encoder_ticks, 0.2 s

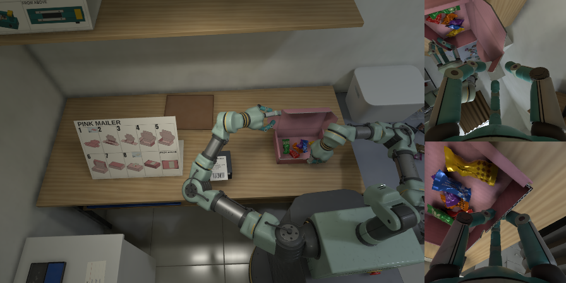R joints 81 21 -74 118 -138 124 53, 405 -26 44, 5 11 -99, -100 2 -5, 0, tips 0 -8 145, 4 5 145, -5 4 145. L joints 70 52 -43 103 -90 73 46, 539 151 237, 31 -85 -42, 94 35 -2, 39, tips 0 29 147, 24 -14 147, -23 -13 147. Torso joints 248. Base. Camera -106 439 1192, 50 -2 -86, -11 -99 -4
2971,2290,1209,3393,481,3453,2646,0,0,-8,145,4,5,145,-5,4,145,2847,2645,1554,3222,1027,2879,2571,39,0,29,147,24,-14,147,-23,-13,147,248,0,0,2048

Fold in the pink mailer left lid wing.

2959,2290,1200,3389,475,3447,2646,39,0,19,125,-27,-16,113,26,-16,113,2996,2585,1411,2948,1032,3179,2213,38,0,27,147,24,-14,147,-23,-13,146,247,0,0,2048
